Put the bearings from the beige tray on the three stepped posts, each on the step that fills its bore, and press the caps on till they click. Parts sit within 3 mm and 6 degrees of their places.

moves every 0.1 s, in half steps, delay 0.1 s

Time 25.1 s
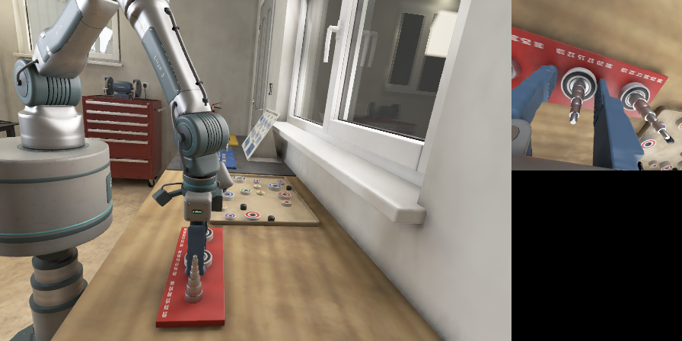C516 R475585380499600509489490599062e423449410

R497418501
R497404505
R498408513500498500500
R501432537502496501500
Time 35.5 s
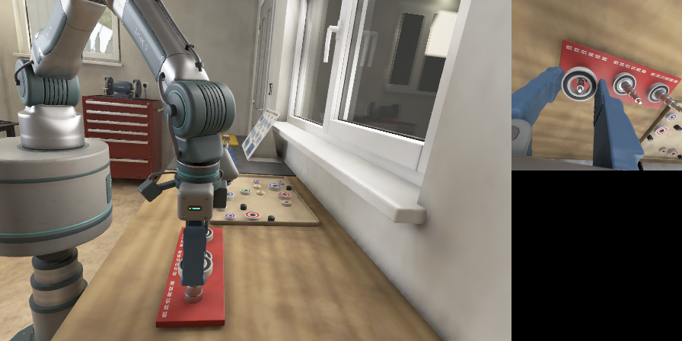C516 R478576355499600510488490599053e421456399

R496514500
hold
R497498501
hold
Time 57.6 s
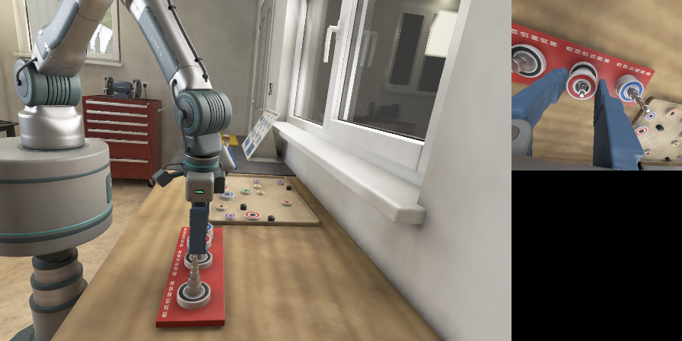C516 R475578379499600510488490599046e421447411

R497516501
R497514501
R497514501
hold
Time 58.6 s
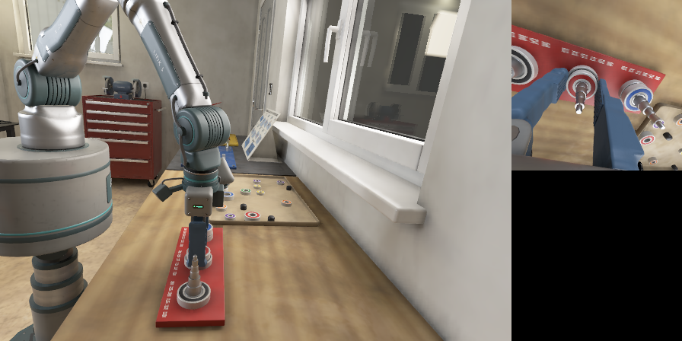C516 R475583380499600509489491599053e423449410

hold
hold
R498490499
R498478499
R498454499
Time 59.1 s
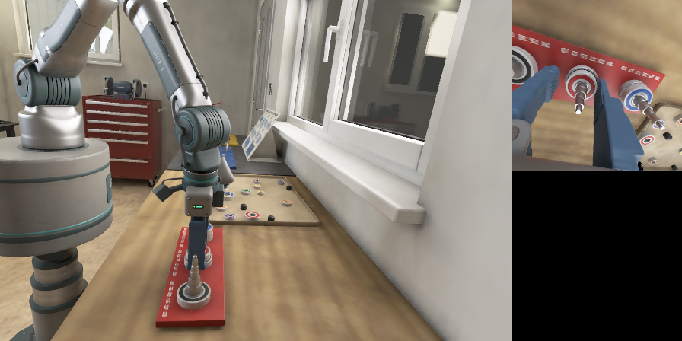C516 R475583380499600509489491599058e422448410

R497426501
R497414505
R499420515
R501440537502502501500
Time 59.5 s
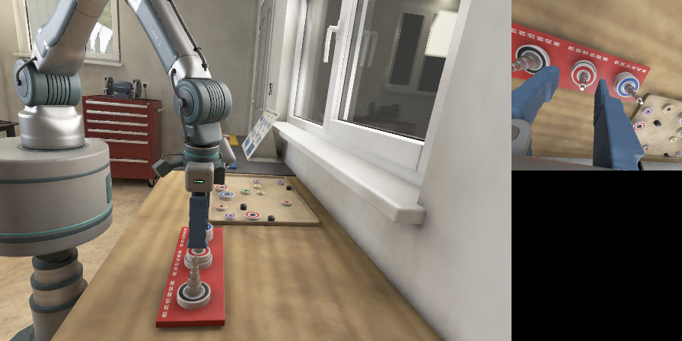C516 R475568380499600509489491599058e416439415

R505464568502508501500
R509484592500514500500
R510494604500516500500
R509496606500518500500
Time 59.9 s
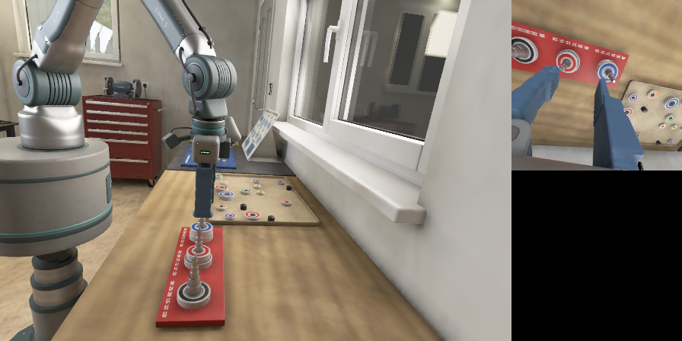C516 R477561396500600509496491600058e415433425

R507498605502518501500
R508500607503518499500
R509504606503518499500
R507508605500516500500
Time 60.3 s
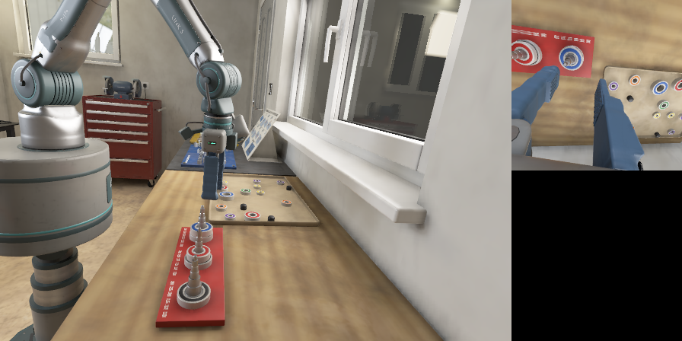C516 R479562419501600509510491599058e416430436

R508514603500516500500
R509518606503518499500
R508522603503518499500
R508522603501518498500
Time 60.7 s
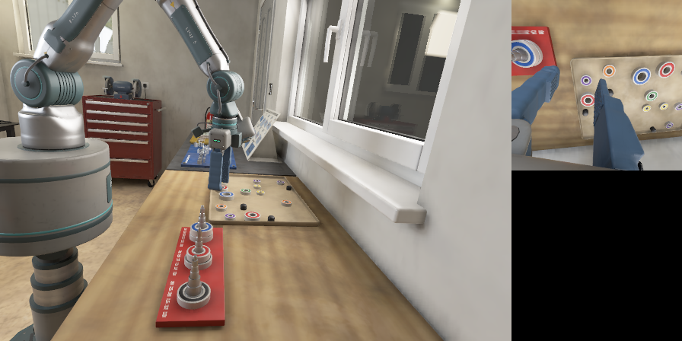C516 R481566441502600509523491597058e419431447

R510522604501518498500
R508522603503516499500
R508526598503516499500
R506532584501512498500
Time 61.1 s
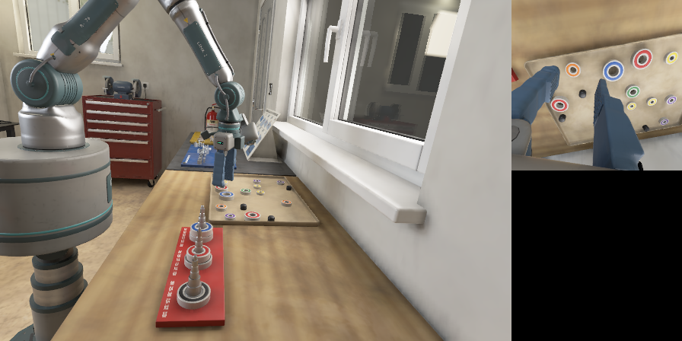C516 R483571463503600508535491593058e423434458

R504540563501506498500
R503540538
R501530516
R497516505
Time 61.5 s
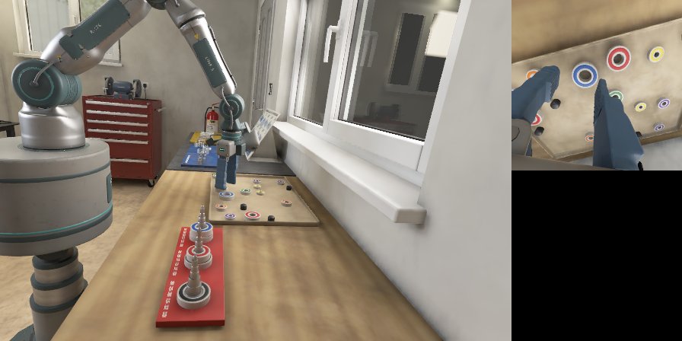C516 R485580475504600508539491592058e428439464

hold
R497498501
hold
hold
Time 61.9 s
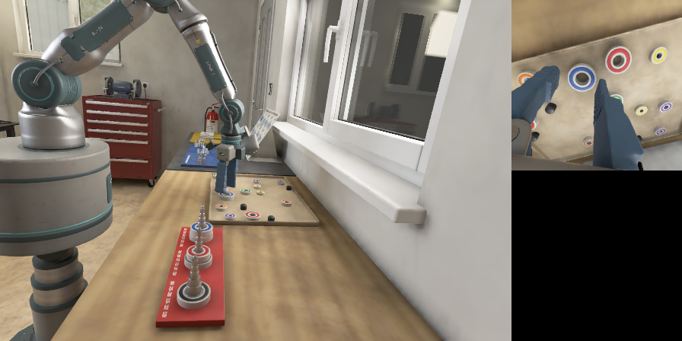C516 R485582475504600509539490592058e428439464

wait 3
R499506502
R500518504
R498526504
R497528501
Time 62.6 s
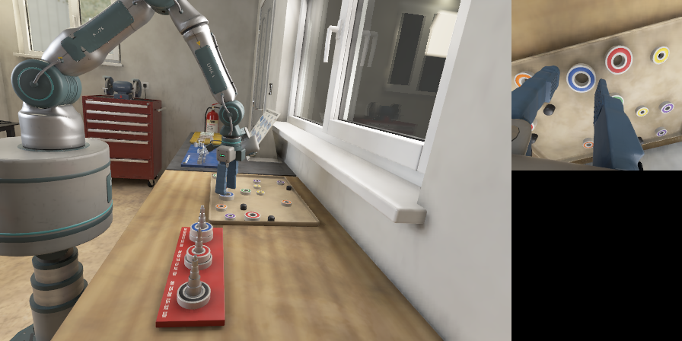C516 R485584476504600509539490592058e430442465

R498522499
R498514499500502500500
R497504501
hold
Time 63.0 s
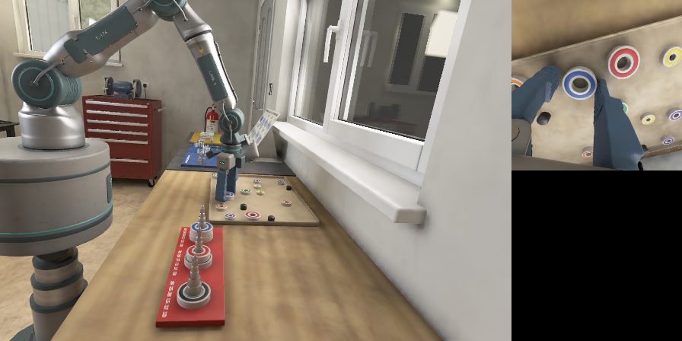C516 R485589476504600509540491591058e432444465

hold
hold
R497498501500500500460
R497498501500500500460
R497498501500500500460
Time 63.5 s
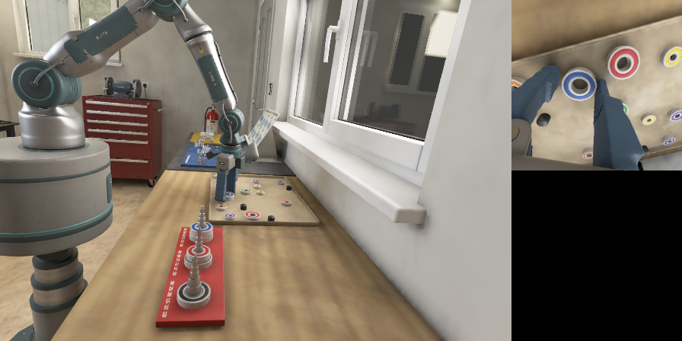C516 R485589476504600509540491591058e432444465

hold
R499496502500500500490
R500496500500500500490
R498494499500500500490
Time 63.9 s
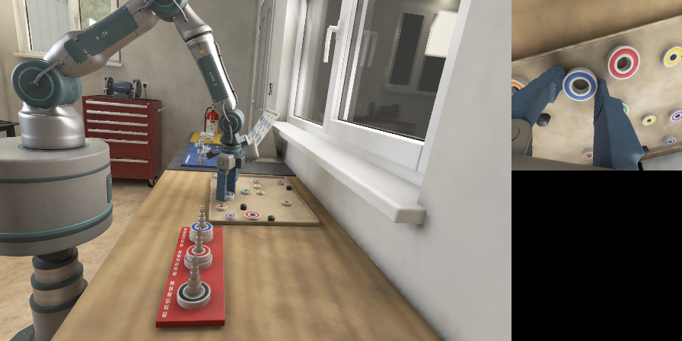C516 R485589476503600509540491591051e432445465

R497482501
R496464498
R497438485500498500500
R495422466500496500500
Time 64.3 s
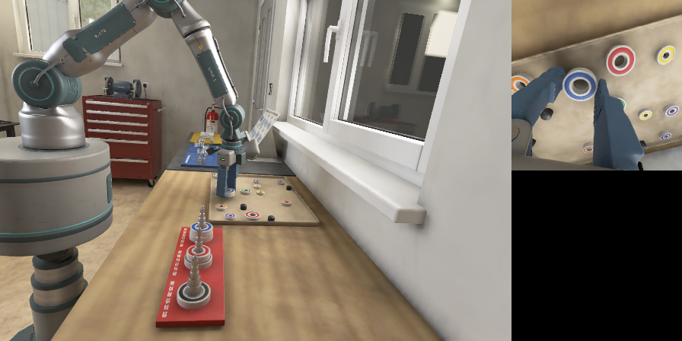C516 R485582475504600509539491591051e429440463

R494430436500492500500
R492450410500488500500
R492464397500486500500
R492468393497484501500
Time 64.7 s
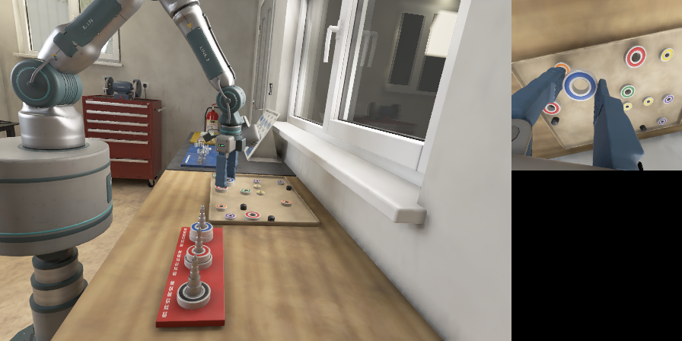C516 R484571457503599510532489594051e422433453

R491470392497484501500
R491472392498484499500
R491472392498484499500
R491474390497486501500
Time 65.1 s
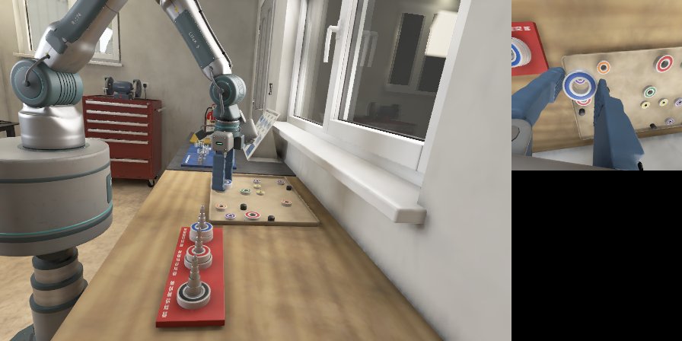C516 R482565433502599510520490597051e418431441

R491478390497486501500
R491486390498484499500
R492490388498484499500
R492496388497484501500
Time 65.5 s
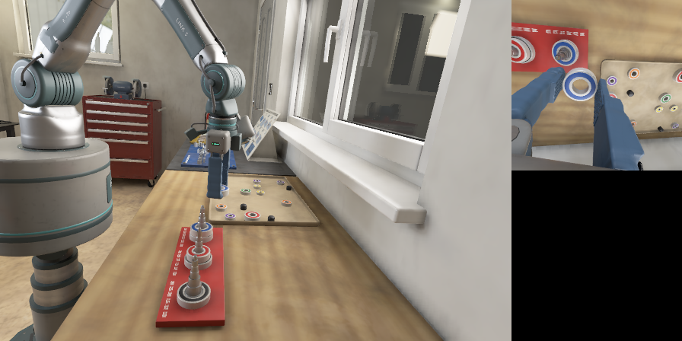C516 R481562409501599510509490599051e416433430

R491498390497484501500
R491498390498484499500
R490496389498486499500
R490496389498486499500
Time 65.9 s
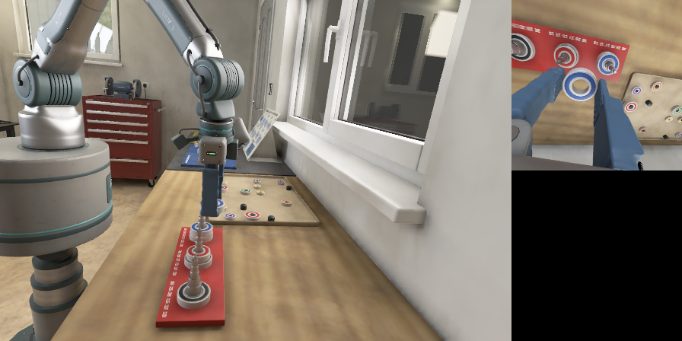C516 R480562385500599510497490599051e417438417

R491496390498486499500
R492498393497488501500
R492502406
R492506424498498499500
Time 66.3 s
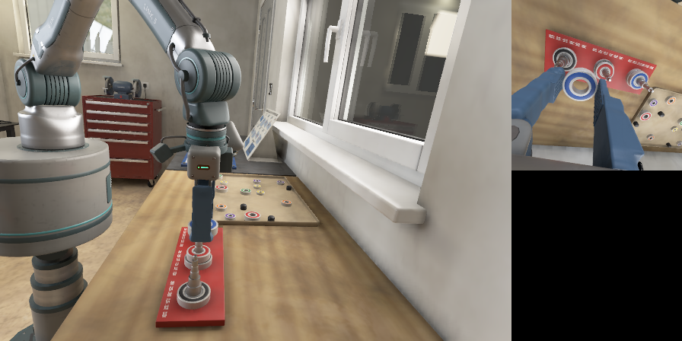C516 R478562362499599510489490599051e417446406

R493510452498498499500
R496512478
R499508493
hold
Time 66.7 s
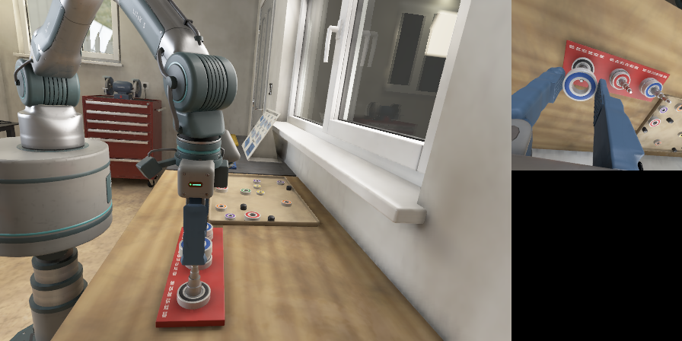C516 R478565355499600510488490599051e418450402

hold
hold
R496508503
R495524504
R495546504
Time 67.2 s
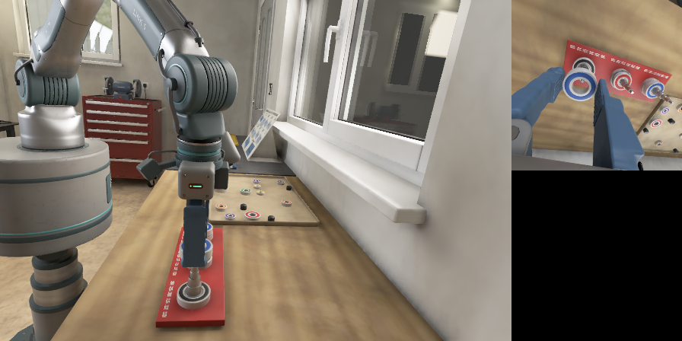C516 R478567355499600509488491599051e418451401

R497558501
R497550501
R497534501
R497522501
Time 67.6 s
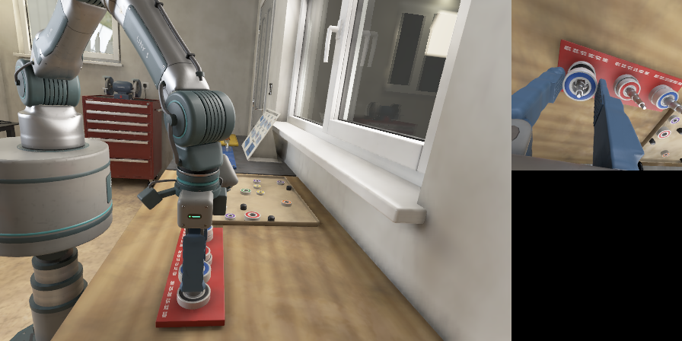C516 R478578355498600510488490599051e421457399

R497516501
R497514501
R497514501
hold
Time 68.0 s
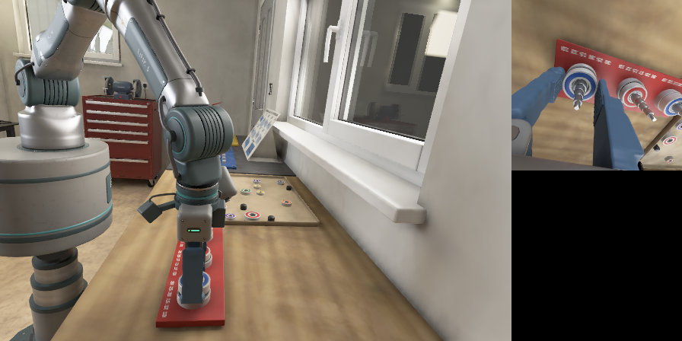C516 R478583355499600509488490599051e422459398

hold
hold
R497498501500500500515
R497498501500500500505
hold
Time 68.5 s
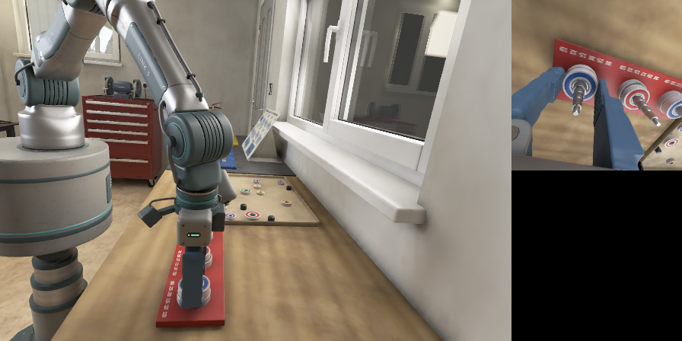C516 R478583355499600509488490599052e422460398

hold
R497490501
R497476501
R497450501
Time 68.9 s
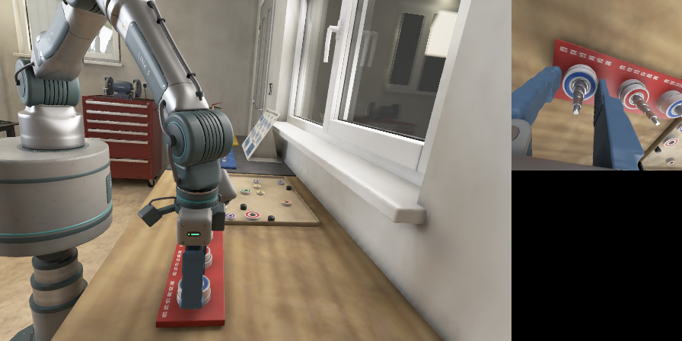C516 R478582355499600509488490599056e422458398

R497424501
R499412506
R499420515
R498444539
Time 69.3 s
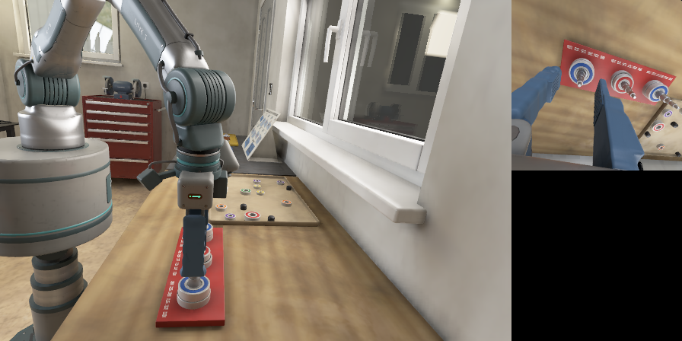C516 R478565357499600509488491599056e418449403

R496468572
R494486598
R496492608
R495496610
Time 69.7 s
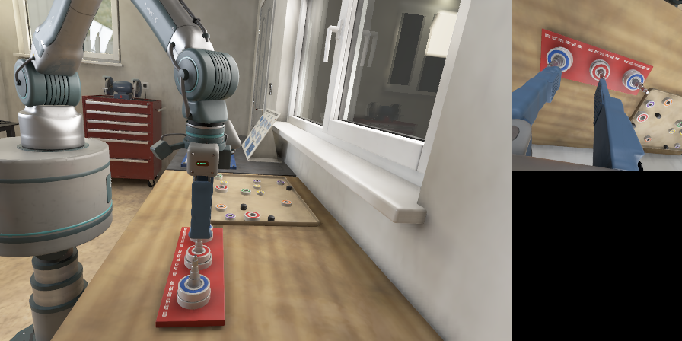C516 R477561376499600509488491599056e416440413

R495498610
R495498610
R495496610
R495496610
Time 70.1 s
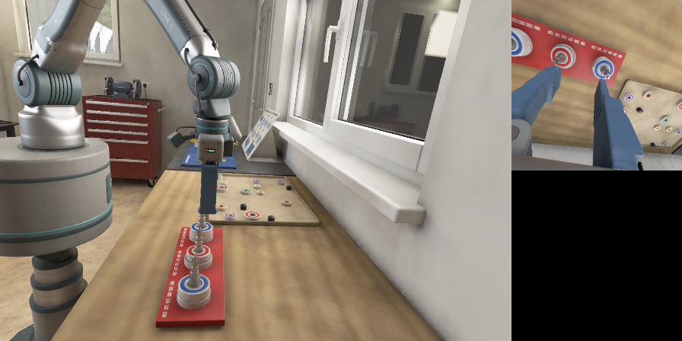C516 R477561400499600509488491599056e415433425

R495498610
R497500611
R497502611
R495508610
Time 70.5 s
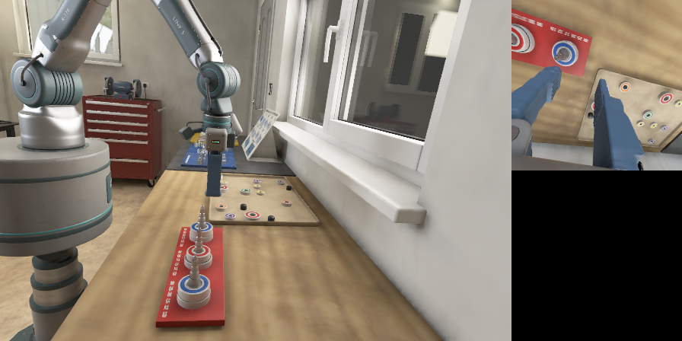C516 R476562423499600509488491599056e415429437

R496512608
R496514608
R496516608
R496516608
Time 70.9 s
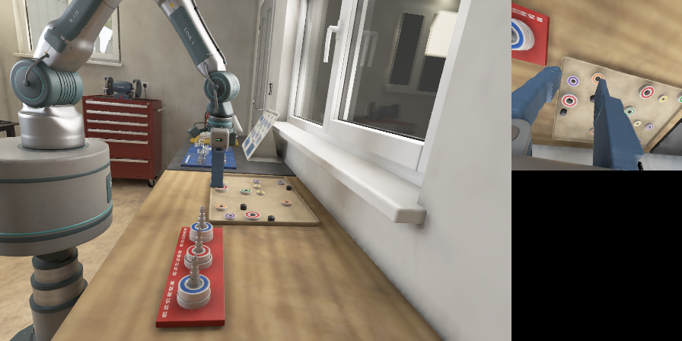C516 R476566447499600509488491599056e416429449

R496516608
R496516608
R495518610
R496520608
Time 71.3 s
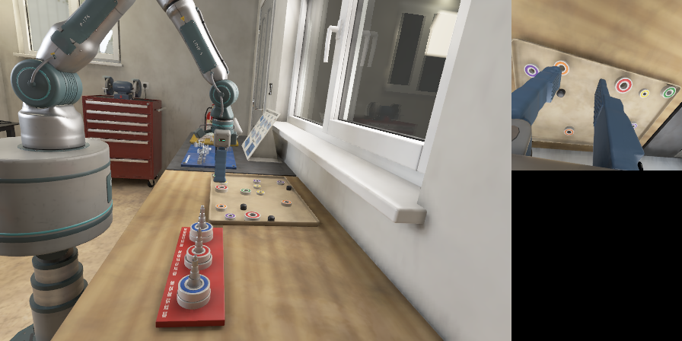C516 R476570470499600509488491599056e419430461

R497520606
R497526593
R497538571
R498540544
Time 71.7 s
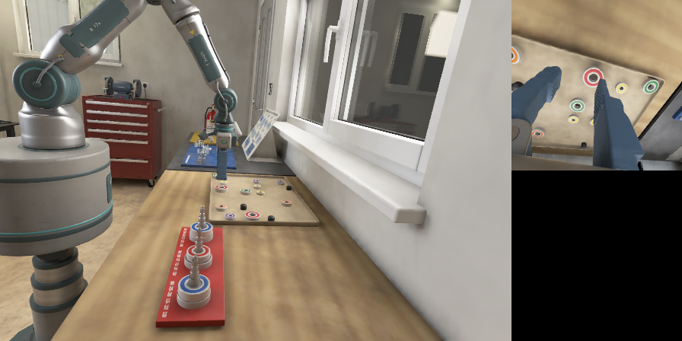C516 R475577490499600508488491599056e422435472

R499532520
R497518505
hold
hold
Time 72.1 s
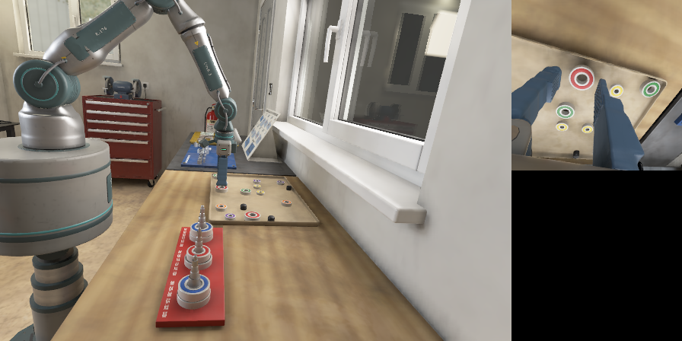C516 R475582493499600509488491599056e425438474

hold
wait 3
R498508499500502500497
R500518500
R500526500500500500500
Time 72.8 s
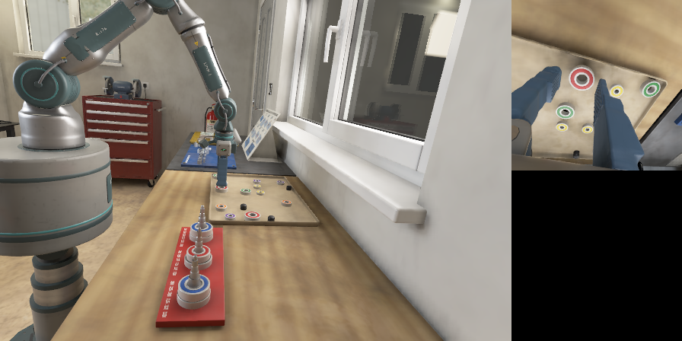C516 R475583493499600509489491599053e426440474

R500528500
R498522499
R497512501
R497504501
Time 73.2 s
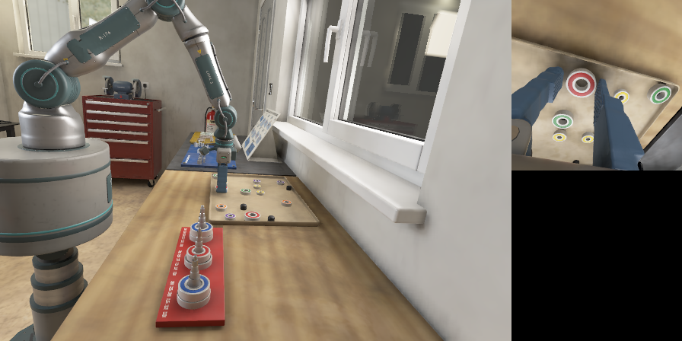C516 R476589493499600509489490599053e429443475

hold
hold
hold
R498496499500500500460
R498496499500500500460
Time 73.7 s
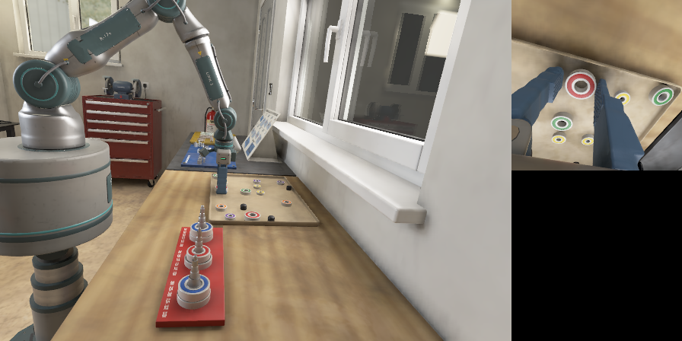C516 R476589493499600509489490599053e429443475

R497498501500500500460
R497498501500500500460
R497498501500500500490
R498498499500500500490
R498490499500500500490
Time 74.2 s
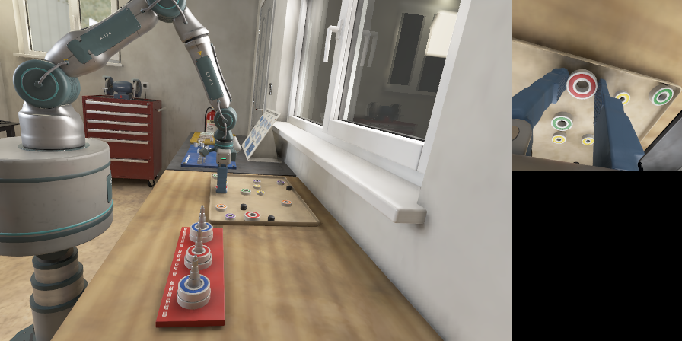C516 R476589493499600510489490599046e429443475

R497478501
R498456495
R498434483
R496428460
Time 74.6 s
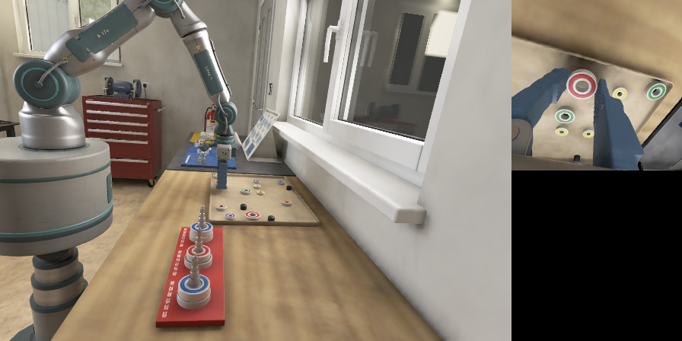C516 R476581491499600510489490599046e425438473

R495442432
R497460411
R495472401
R494478398
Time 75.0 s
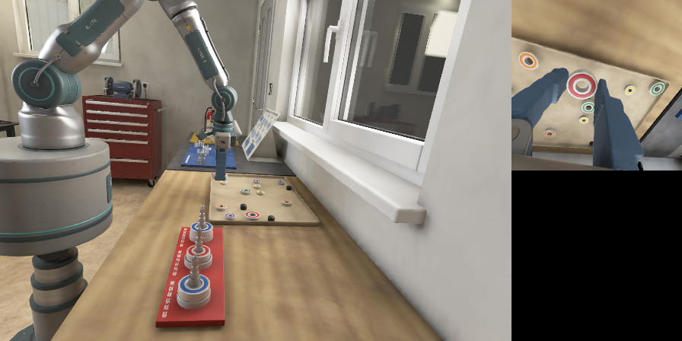C516 R475571473499599510489490599046e419431462

R495478396498500499500
R495478396
R492478397
R492478397
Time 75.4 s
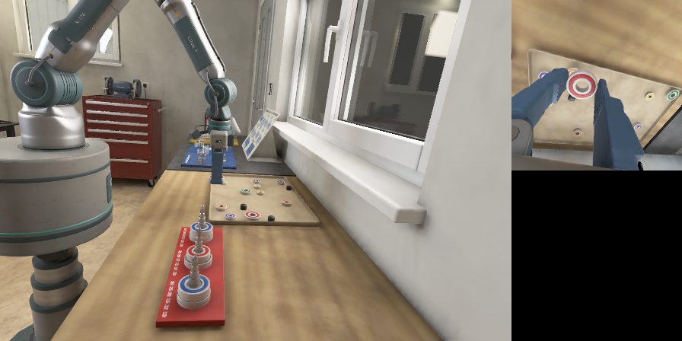C516 R474567451499599511489489599046e416428450

R495478396
R495478396
R495480396
R495484396
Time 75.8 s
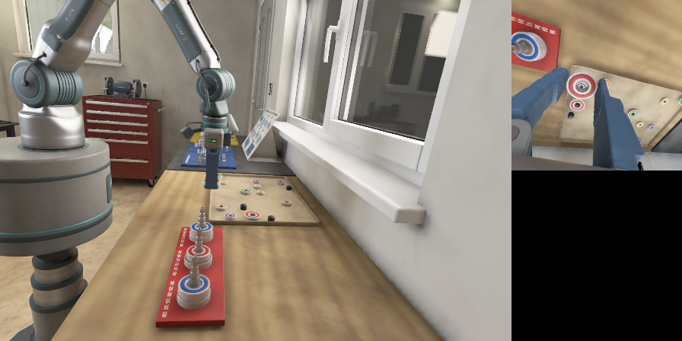C516 R473563428499599510489489599046e413428439

R494490398
R494496407
R496504421
R496508446
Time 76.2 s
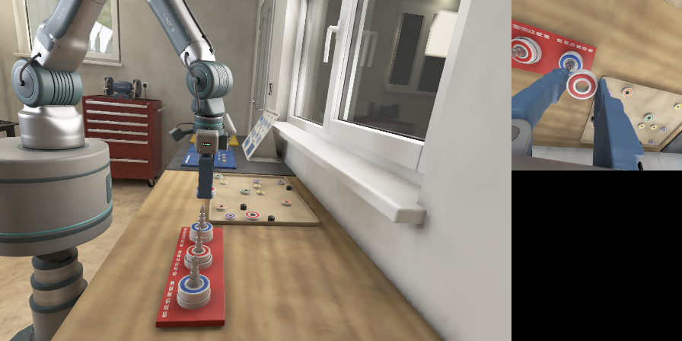C516 R473562408499599510489489599046e413430429

R495512470
R497510487
hold
hold
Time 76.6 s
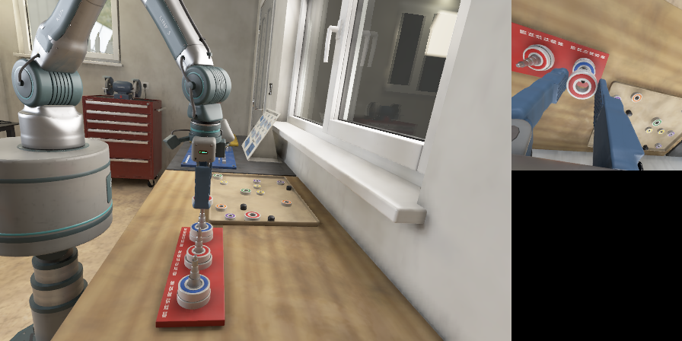C516 R472565404499600510489490599046e414432427

hold
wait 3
R497512501
R499530502
R499544502
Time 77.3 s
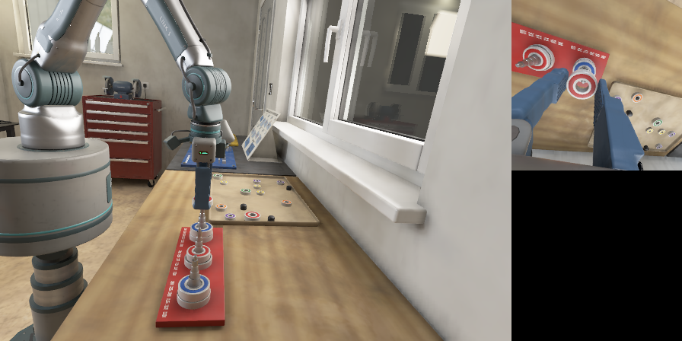C516 R472567404498600510489490599046e416434426

R497546501
R497536501
R497524501
R497516501
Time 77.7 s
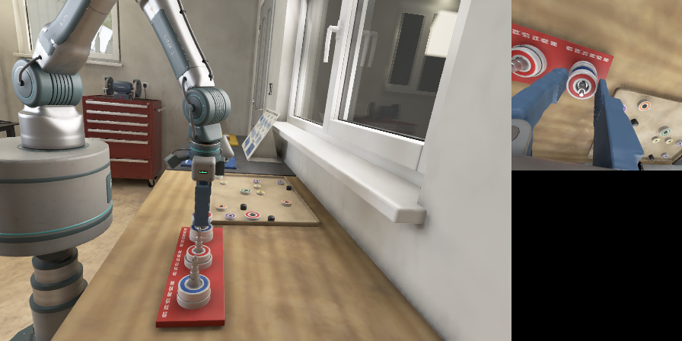C516 R473577404498600510489490599046e421438424

R497516501
R497510501
hold
hold
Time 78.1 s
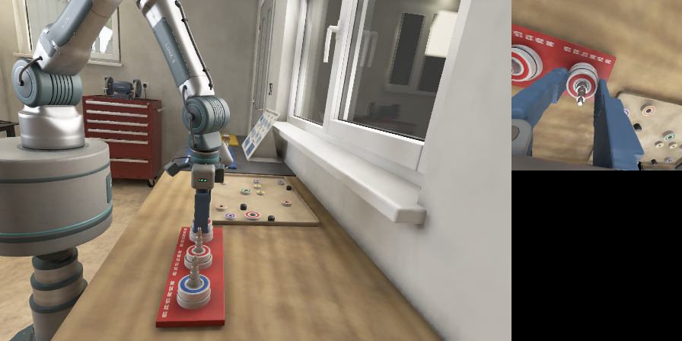C516 R472580404499600510489490599046e422440423

R497498501500500500514
R497498501500500500505
hold
hold
R497490501
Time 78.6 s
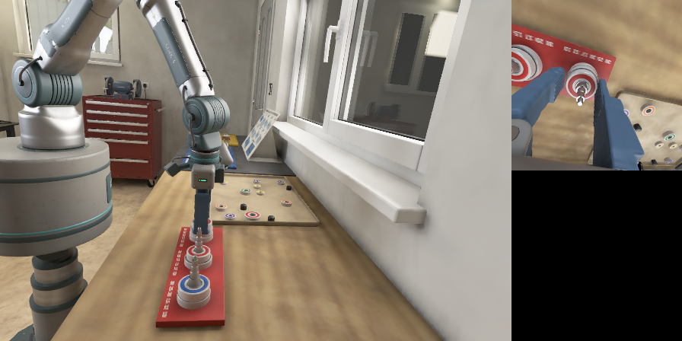C516 R472580405498600510489490599051e422440423

R497476501
R498454499
R497432501
R500426509
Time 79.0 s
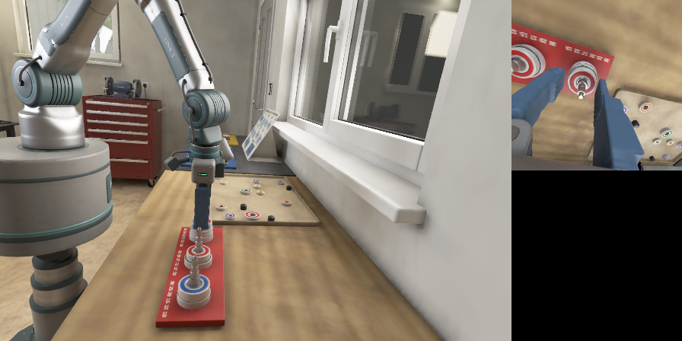C516 R472573404499600510489490599051e417435425

R505436525
R513458549
R521480578
R527496597
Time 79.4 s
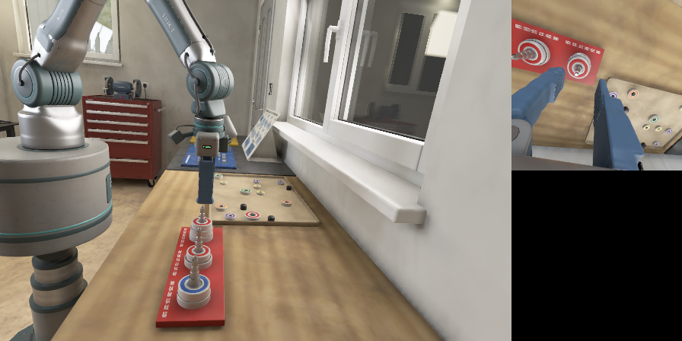C516 R475562412499600509489491599051e414430433

R527506604
R527510604
R527514601
R527516601
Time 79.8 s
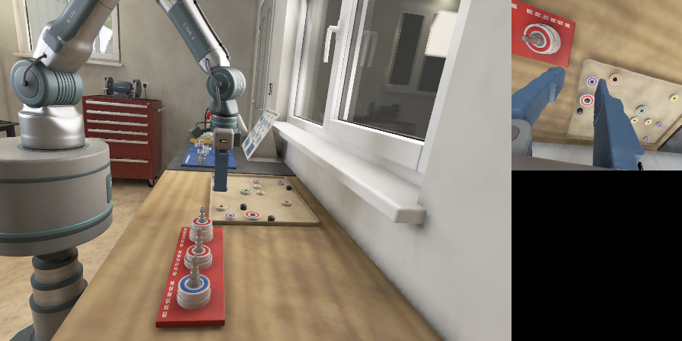C516 R481564434498600509489491599051e419431443

R527516601
R528516602503500499500
R528516602
R527516601
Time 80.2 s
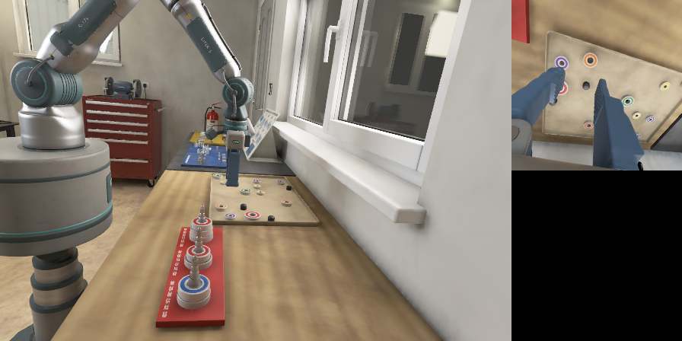C516 R488568456498600509489491599051e424435454

R527516601
R527518601
R527520600
R523528586503500499500
